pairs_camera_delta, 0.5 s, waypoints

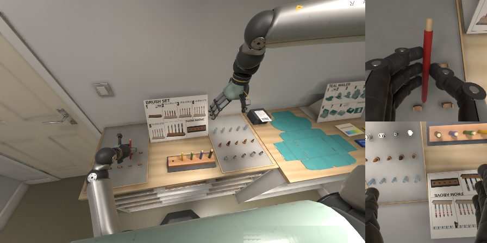R 203 -45 540, 0 67 74, -99 10 -9, 126, tips 0 -75 145, 23 74 147, 0 74 147, -23 74 147. L -317 167 735, 0 9 100, 100 -2 1, 5, tips 0 12 145, 23 -11 146, 0 -11 146, -23 -10 147. Base. Head -8 48. Camera 750, 0 -67 -75

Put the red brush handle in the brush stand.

R: position x=+0 y=+0 z=+0 rotation rx=+0.1 ry=+0.0 rz=+0.0 | L: position x=+33 y=-23 z=-10 rotation rx=+21.8 ry=+7.3 rz=+7.1 grip=-5 thumb thumb_x=+0 thumb_y=-10 thumb_z=-4 index index_x=+0 index_y=+5 index_z=-2 middle middle_x=+0 middle_y=+5 middle_z=-2 ring ring_x=+0 ring_y=+7 ring_z=-3 | base forward=+0 left=+0 turn_left=+0.0
